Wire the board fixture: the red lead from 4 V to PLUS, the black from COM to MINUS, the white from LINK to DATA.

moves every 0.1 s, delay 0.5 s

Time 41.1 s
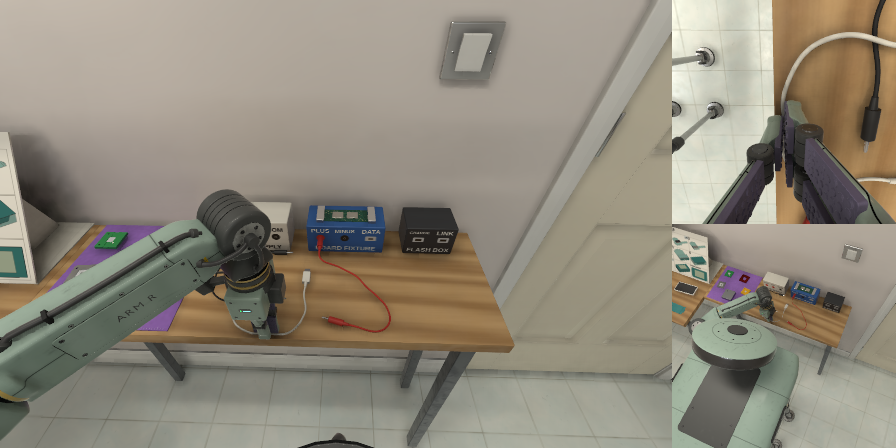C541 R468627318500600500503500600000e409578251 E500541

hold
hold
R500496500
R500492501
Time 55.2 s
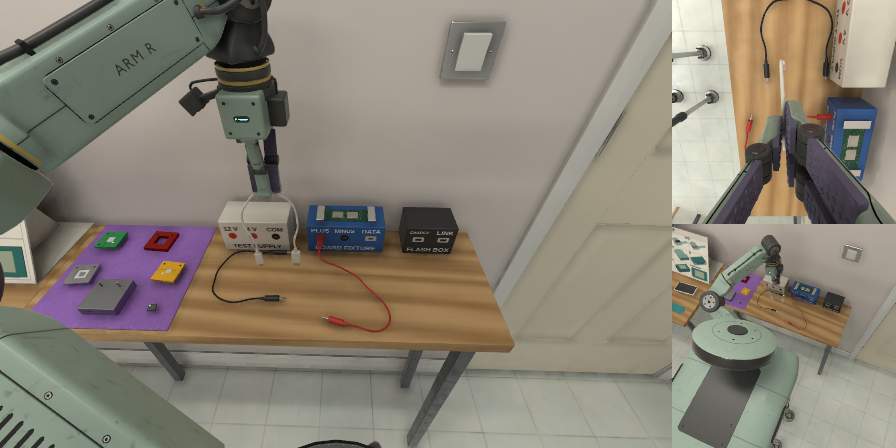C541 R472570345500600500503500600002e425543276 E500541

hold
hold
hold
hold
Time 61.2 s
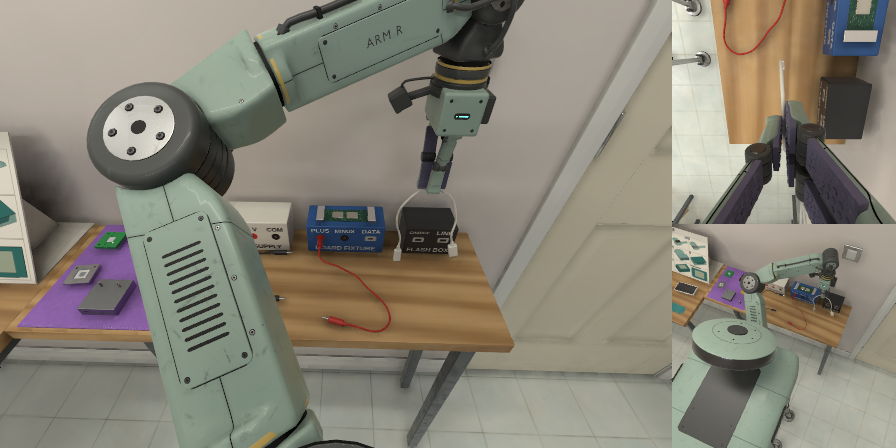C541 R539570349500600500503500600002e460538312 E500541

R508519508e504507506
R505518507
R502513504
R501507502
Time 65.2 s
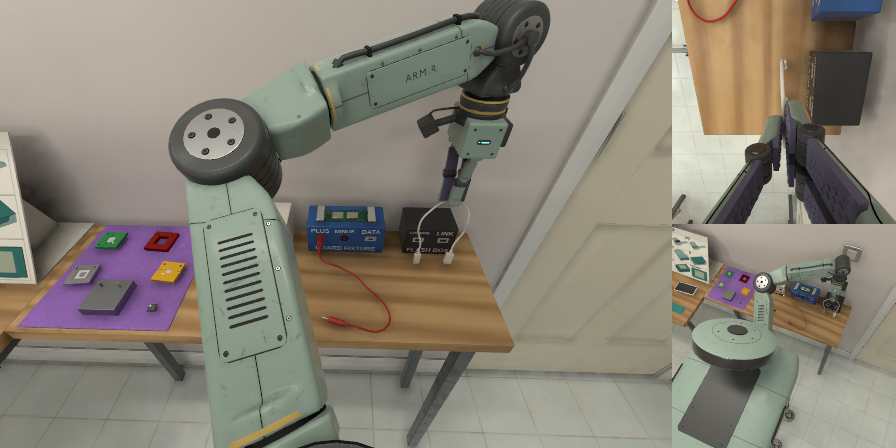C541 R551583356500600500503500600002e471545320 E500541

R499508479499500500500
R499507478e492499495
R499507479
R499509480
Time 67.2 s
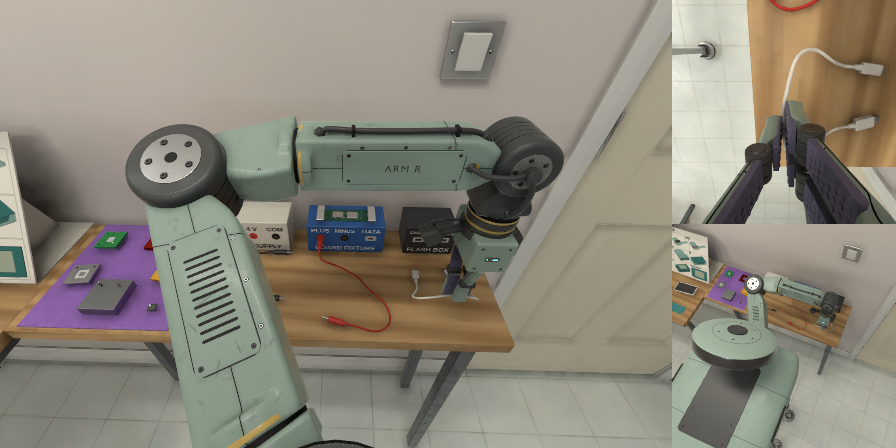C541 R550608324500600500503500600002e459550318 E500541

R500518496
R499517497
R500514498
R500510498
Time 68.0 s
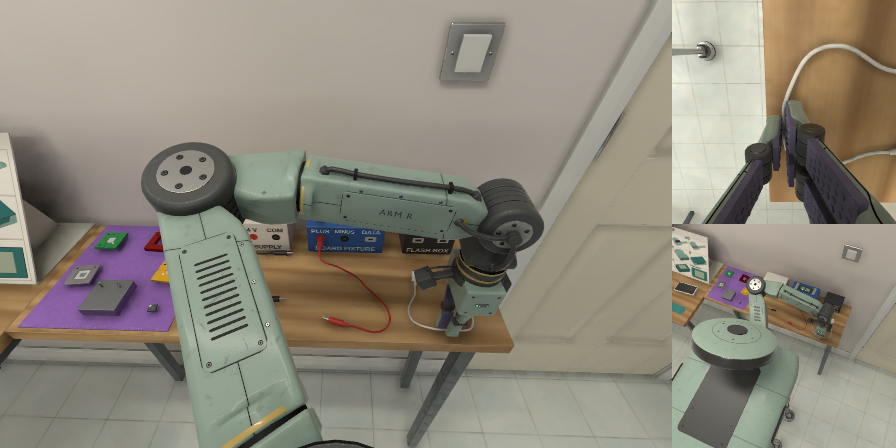C541 R549625318500600500503500600002e459557320 E500541

hold
R500500500500500500517
hold
hold
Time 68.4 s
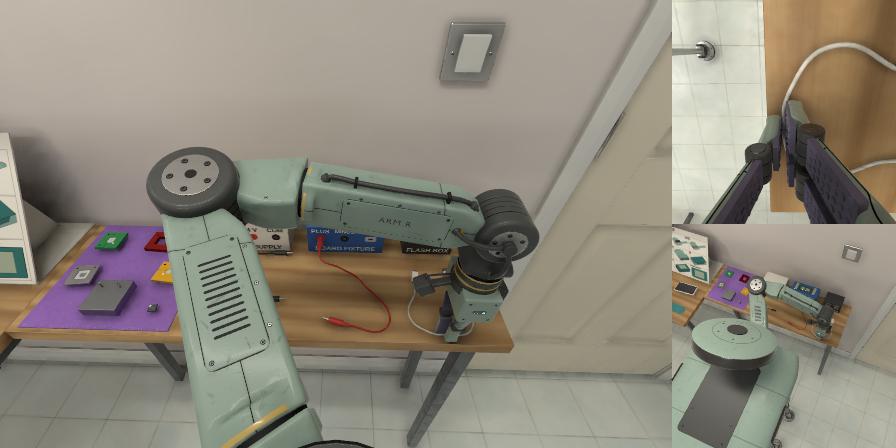C541 R549627318500600500503500600002e459558321 E500541

hold
hold
hold
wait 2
R499494501500499500500
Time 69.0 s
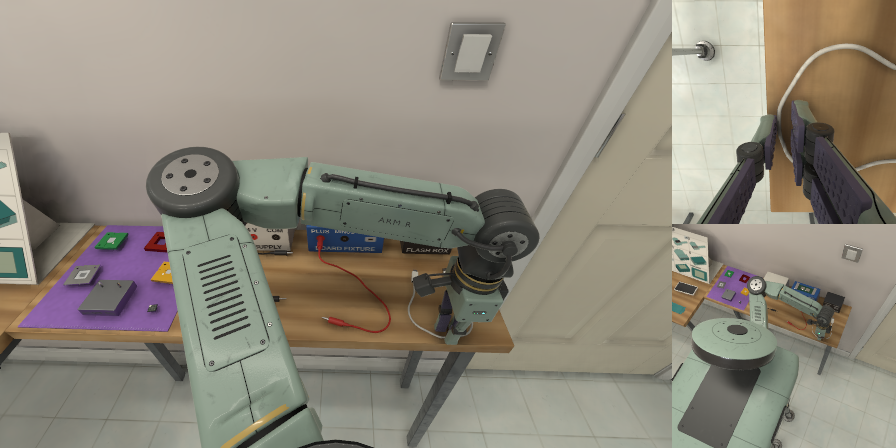C541 R549627318500600500503500600016e459558321 E500541

R498488501500498500500
R497482502500496500500e497489494
R497481503500495500500
R495484504500491500500
R493489504500486500507e493499495
R492492503500483500500
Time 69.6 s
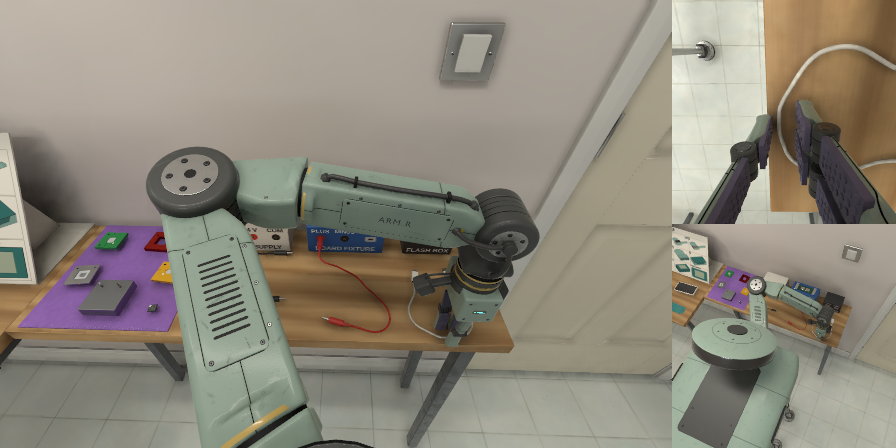C541 R549627318500600500503500600019e459558321 E500541

R492493502500483500500
R492493503500483500500
R492493503500483500500e493502497
R492494504500483500500e493510500
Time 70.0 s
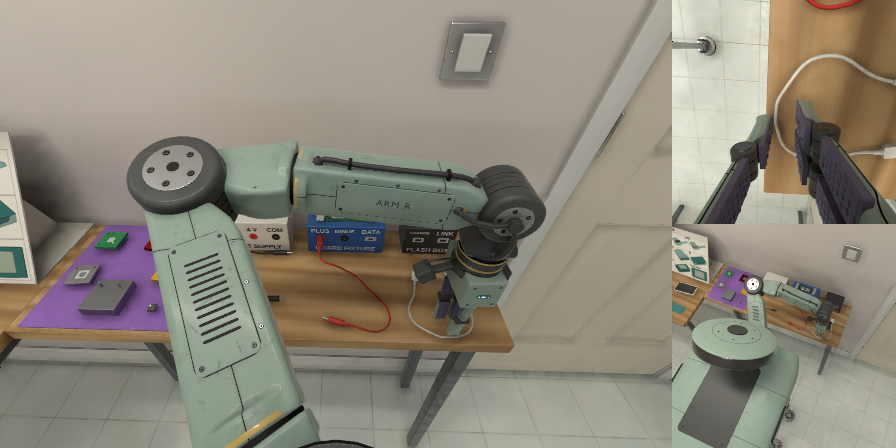C541 R548619319500600500494500600019e457554318 E500541

R491495504500483500500
R491496504500483500500
R490496503500482501500
R490496503499482501500
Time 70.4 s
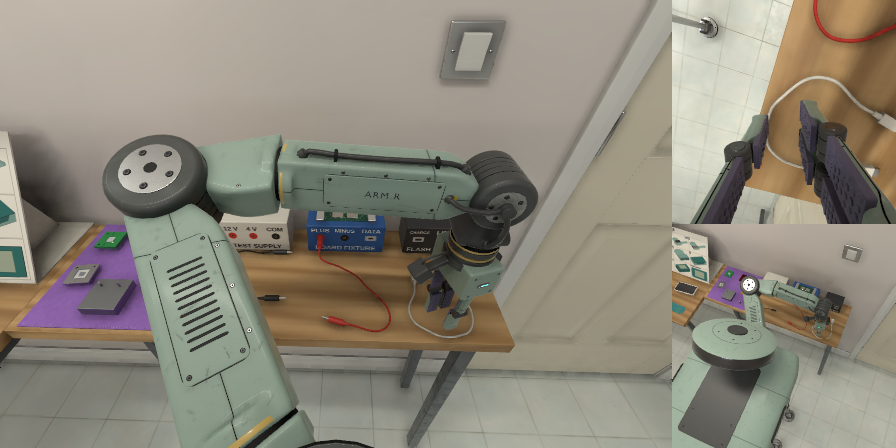C541 R544615320500600500469500595026e454552315 E500541

R490496503499483500500
R491496503500483500500e492503495
R491496503500483500500e492510498
R490497504500483500500
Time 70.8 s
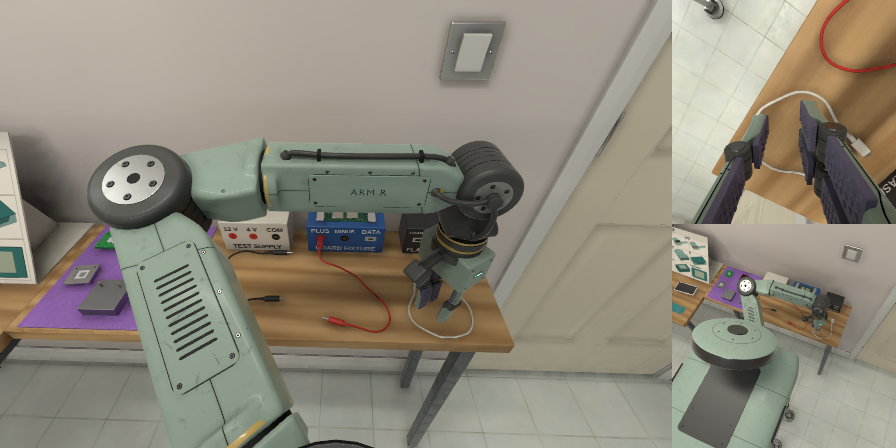C541 R540613322501600500446500584026e450554314 E500541

R489498504500483500500
R489498502500483501500
R490499500500483500500
R490499500500482500500
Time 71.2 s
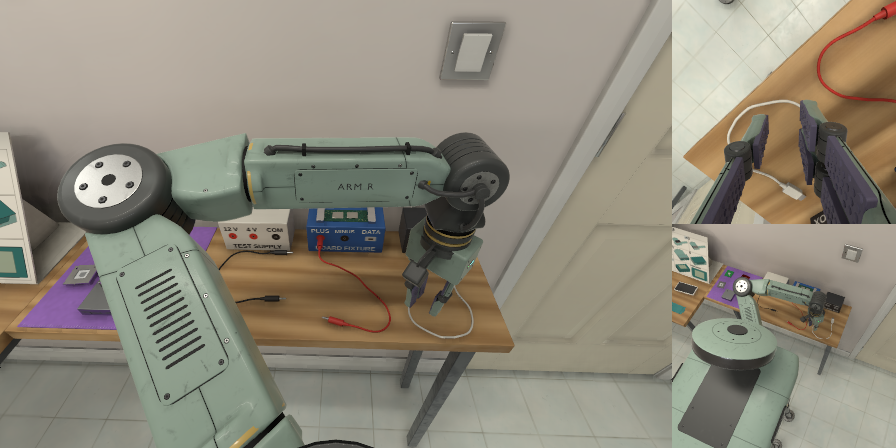C541 R536611323500600500425500567026e447553311 E500541

R491499501500483500500
R490500501500483500500
R489501501500483500500e492503493
R489500501500483500500e491510496
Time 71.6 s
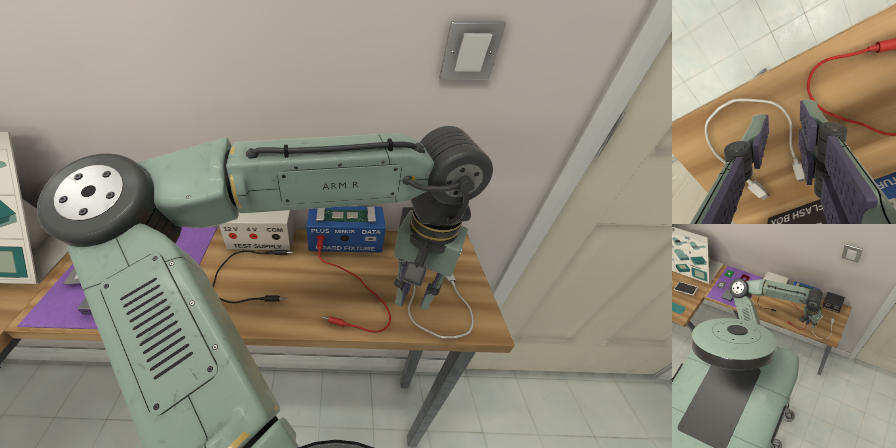C541 R532610324500600500411500546026e443553308 E500541

R490500501500483500500
R490500500500482500500
R490501499500482501500
R490501500500483500500
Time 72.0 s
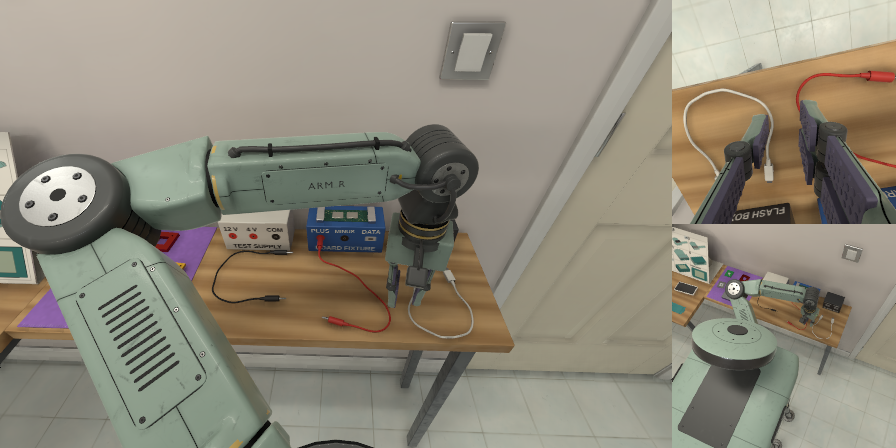C541 R528610325500600500402500521026e439551304 E500541

R490501501500483500500
R490501500500483500500
R490502499500483500500
R491503500500483500500e493505494
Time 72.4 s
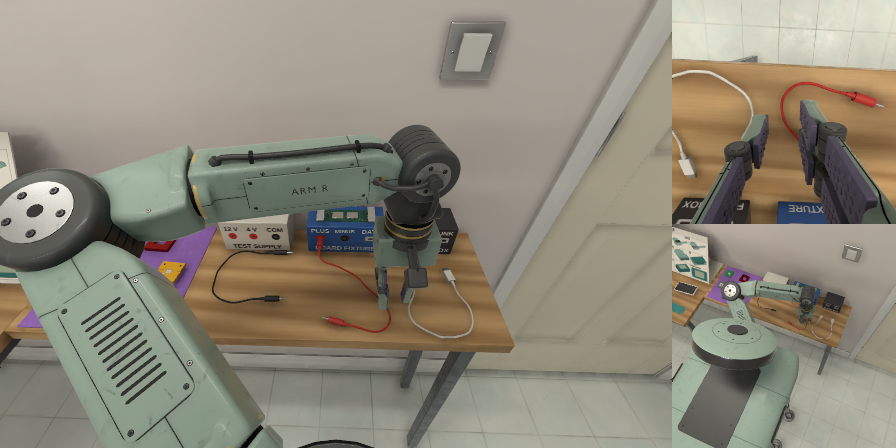C541 R523610325501600500400501495026e436553301 E500541

R491503500500482500500e493513498
R490504500499482500500
R489504500500483500500
R489504500500483500500
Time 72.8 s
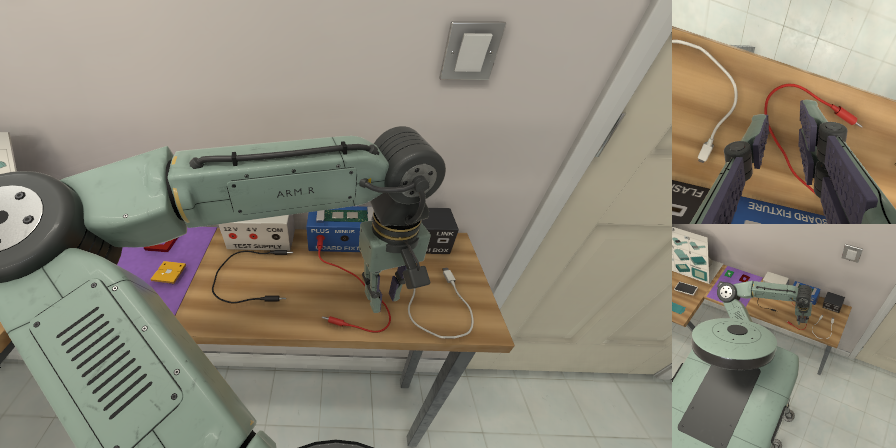C541 R519610325500600500405500470026e433551296 E500541

R489504499500483500500
R490504499500483501500
R491505499500483501500
R490507499500483500500
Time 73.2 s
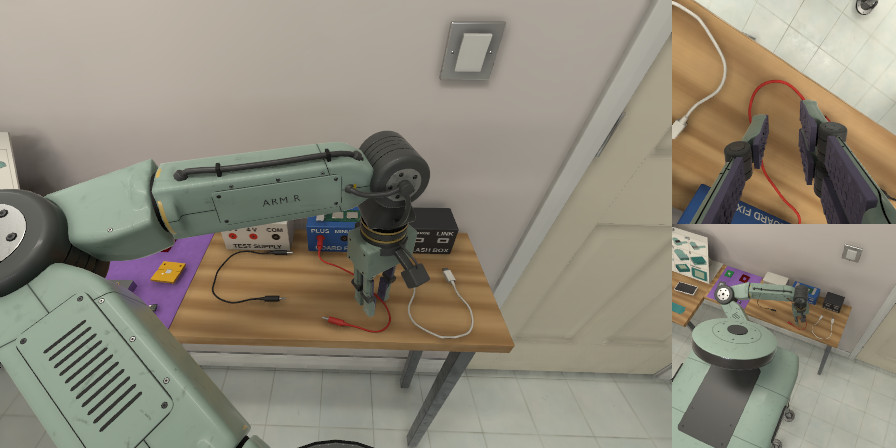C541 R515612325500600500416500446026e430554294 E500541

R489507499500483500500
R489507499500482500500
R490507499500483500500
R490507499500485500500e496495488
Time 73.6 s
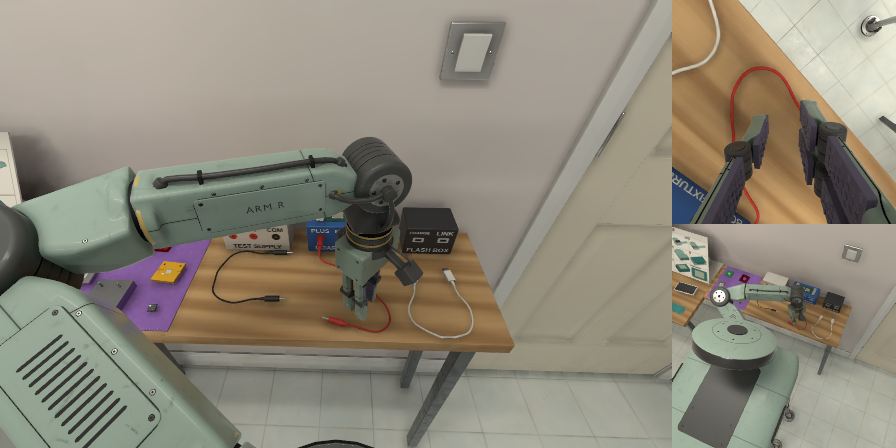C541 R510614324500600500432500426026e427553289 E500541

R491505499500487500500
R494504499500490500500
R496504500500493500500
R498502500500496500500
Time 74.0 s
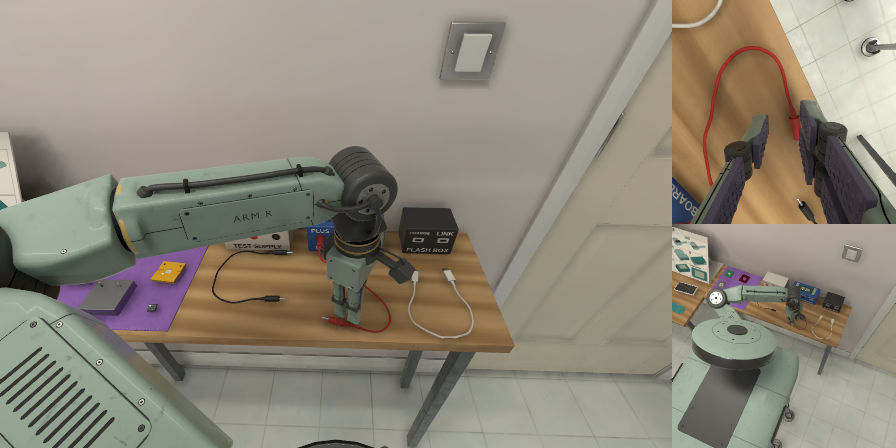C541 R506617324500600500454500411026e425552284 E500541

hold
hold
hold
R500501500
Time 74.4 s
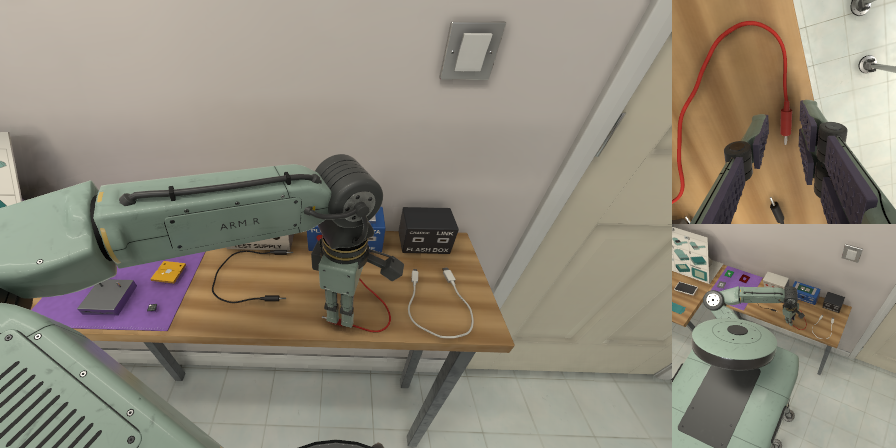C541 R502619324500600500472500404026e423551280 E500541

R500503500500501500500
R500505500
R500506500500502500500
R500507500
R500509500500502500500
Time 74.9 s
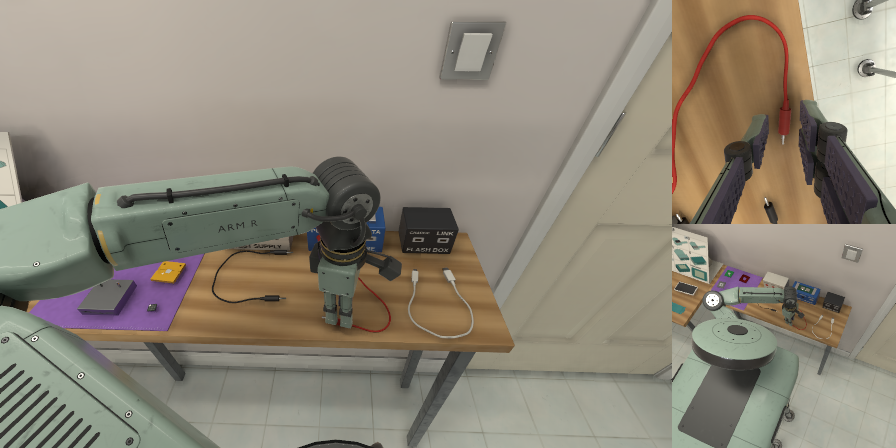C541 R502619324500600500475500403026e423551280 E500541

R500509500500502500500
R500509500500502500500
R500508499500502500500
R500507499500502500500
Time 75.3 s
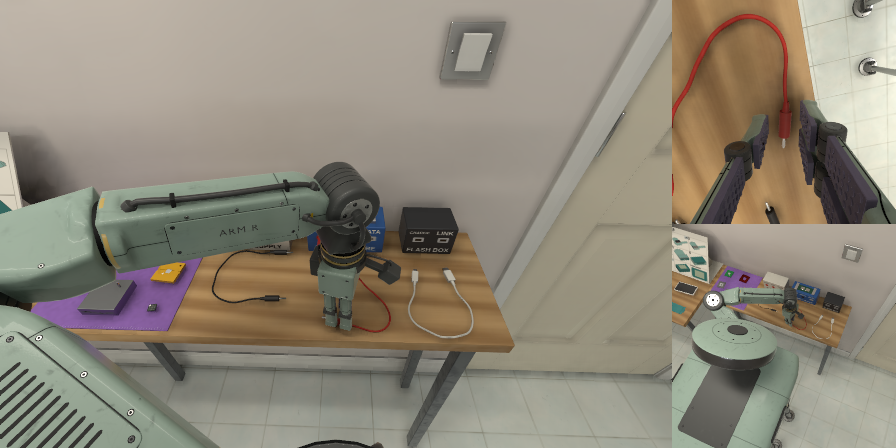C541 R502621324500600500473500404026e423552280 E500541

R500505500
R500503500500501500500
R500502500
hold
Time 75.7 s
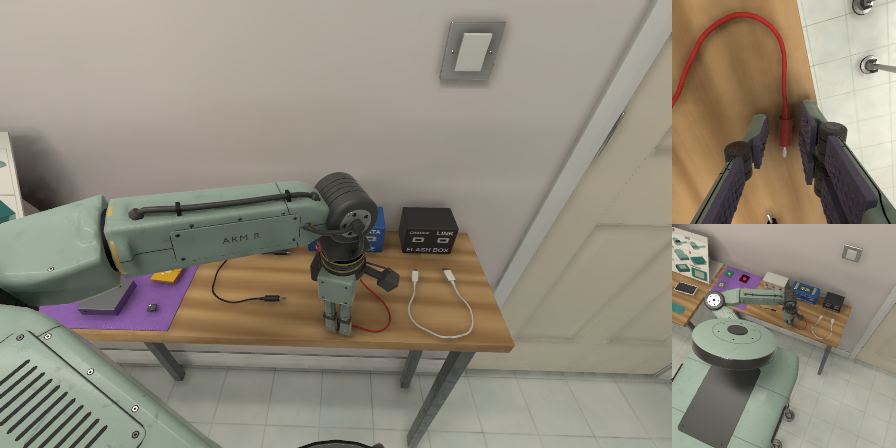C541 R502625324500600500471500404026e422554281 E500541

hold
R500500500500500500473
hold
hold
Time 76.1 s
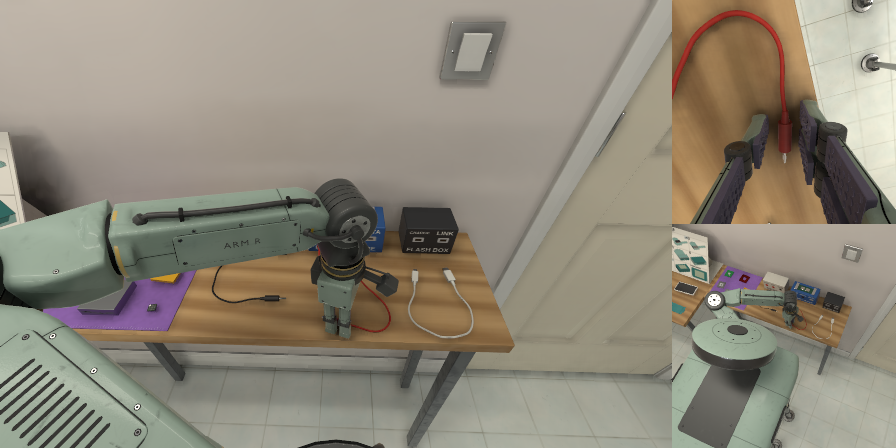C541 R502627323500600500469500405026e422555282 E500541

hold
hold
hold
hold
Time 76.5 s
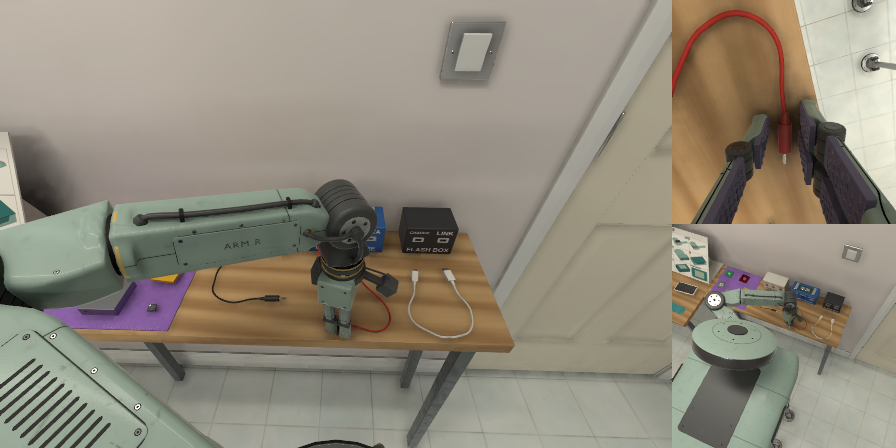C541 R502627323500600500469500405022e422555282 E500541

hold
hold
hold
hold
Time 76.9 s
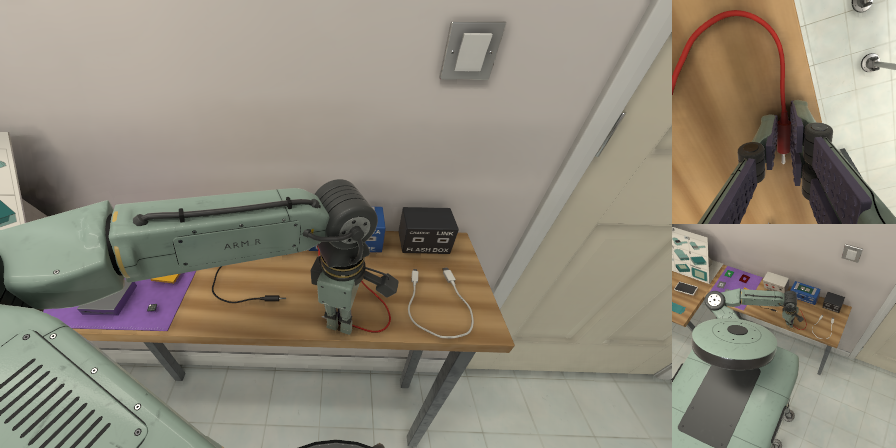C541 R501627323500600500469500405010e422555282 E500541

hold
R499496501500501500500
R497491502500503500500
R494487504500504500500
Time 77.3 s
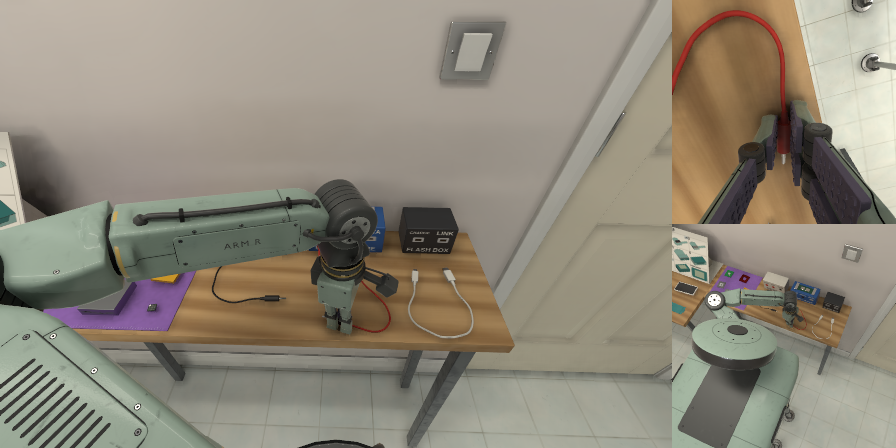C541 R501627323500600500469500405010e422555282 E500541

R492485506500506500500
R490484509500508500500
R488485512500511500500e498499495
R486489514500513500500
R484492515500514500500
R483493516500515500500
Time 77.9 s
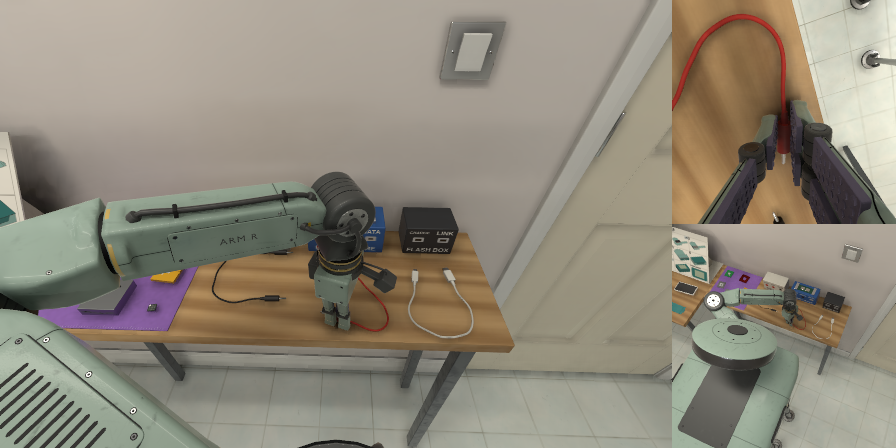C541 R500624324500600500465500406010e422555280 E500541

R482493518500516501500
R481494519500516501500
R482496518500515500500
R481497516501515500500
